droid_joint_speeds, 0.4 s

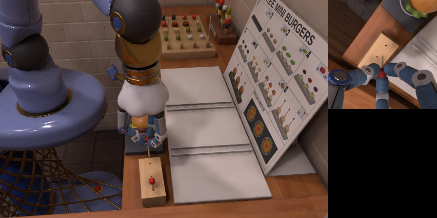R joints 23 15 -12 104 4 61 -56, 415 -234 1032, 1 0 -100, 94 33 1, 7, tips 0 -12 146, 10 6 147, -10 6 147. Torso joints 530. Base. Camera 494 -612 1435, -9 76 -65, 99 10 -2

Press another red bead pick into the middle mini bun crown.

[-0.33, -0.46, 0.15, 0.41, -0.13, 0.04, 0.53, 1.00, 0.000, 0.006, -0.003, -0.007, -0.002, -0.006, 0.007, -0.004, -0.004, 0.000, 0.000, 0.000, 0.000]
